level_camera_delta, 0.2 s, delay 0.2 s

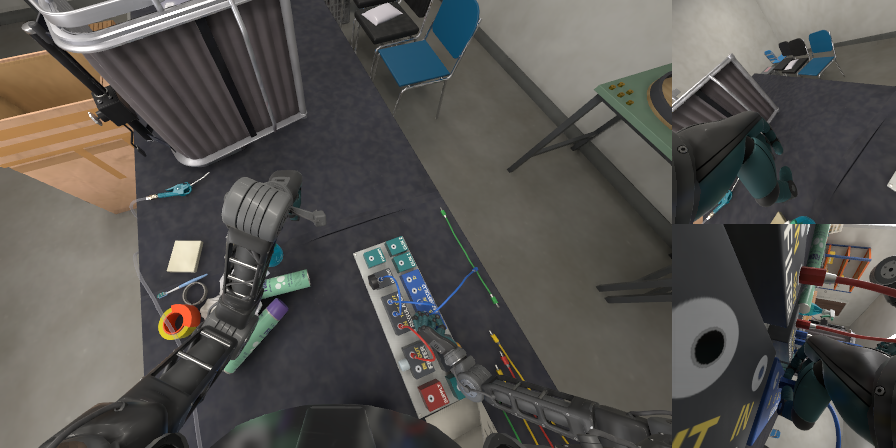R 317 840 1, 17 45 88, -98 -1 19, 1, tips 14 37 105, 18 59 108, 7 45 62, -10 43 56. L -90 476 235, 0 100 0, 0 0 -100, 11, tips 18 -28 106, 18 -65 107, 6 -43 75, -10 -41 66. Base. Head 0 69. Camera 895, 0 93 36, 100 0 0

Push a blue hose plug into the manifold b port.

R500498500499500499500t505517491i504482488m500500500r500501500 L499500499500500500501t500501500i500500500m500500500r500500500 B500500500
